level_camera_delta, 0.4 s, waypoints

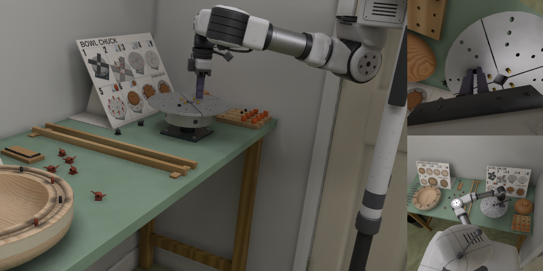R 15 349 1448, 0 100 1, 14 1 -99, 9. Base. Camera 468, 3 32 95, 100 -8 0

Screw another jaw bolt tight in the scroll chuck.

R501500499500614499491 B499500500
